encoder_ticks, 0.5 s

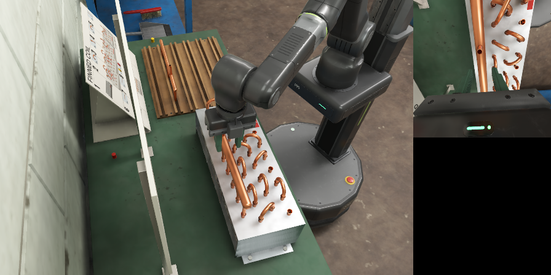R joints -17 46 55 0 79 -52, 670 126 221, 0 1 -100, -94 35 1, 40. Torso joints 456. Base. Camera 1034 532 926, -37 -50 -78, -81 58 1
1850,2570,2673,2053,2949,1453,40,456,0,0,2048

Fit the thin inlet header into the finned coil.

1963,2500,2781,2060,2919,1337,30,456,0,0,2048
